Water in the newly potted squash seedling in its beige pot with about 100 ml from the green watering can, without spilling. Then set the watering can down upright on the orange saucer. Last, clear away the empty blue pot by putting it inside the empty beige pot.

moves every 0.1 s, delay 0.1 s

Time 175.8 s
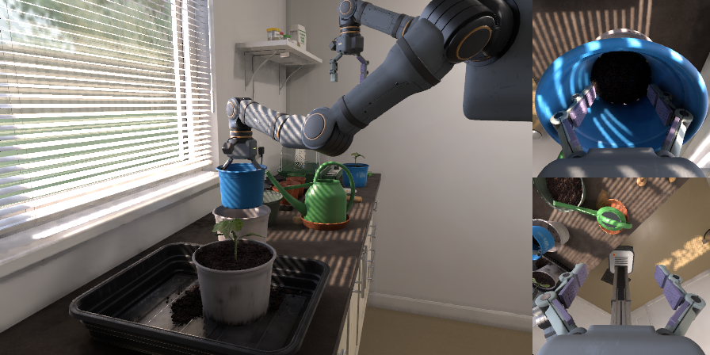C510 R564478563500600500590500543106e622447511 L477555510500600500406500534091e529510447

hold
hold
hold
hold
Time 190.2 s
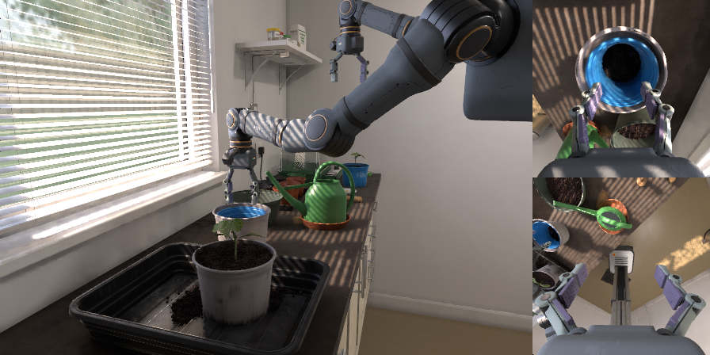C510 R564478563500600500590500543106e622447511 L477562510500600500406500533066e530510448

hold
L502499499
L502498499500500500540
L503494499501500501500
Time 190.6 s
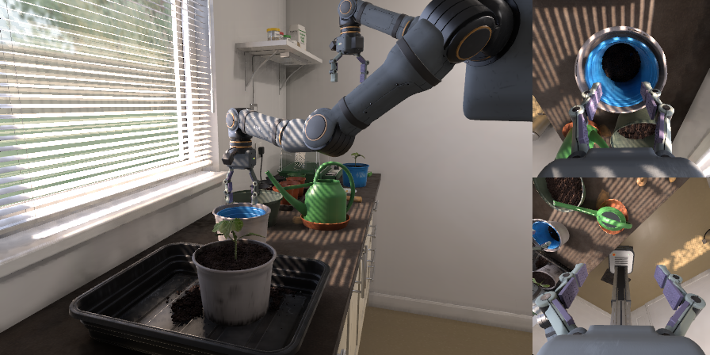C510 R564478563500600500590500543106e622447511 L477562510500600500406500533066e530510448

L503489498502500502500
L505480496503500504500
L506473495505500505500
L508467493505500506500
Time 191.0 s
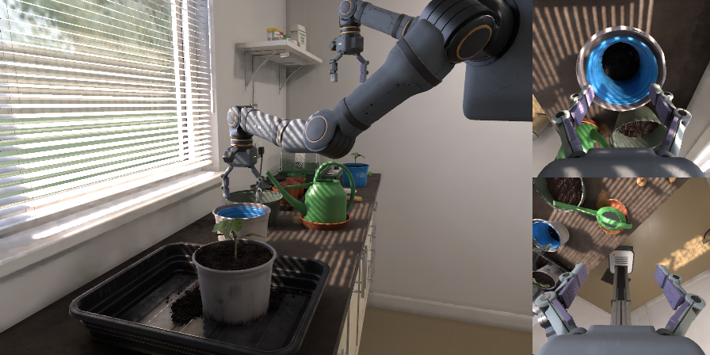C510 R564478563500600500590500543106e622447511 L477560510498600502406497533097e530511446

L509465493506500506500
L509464493506500507500
L508464494507500507500
L508465494506500506500
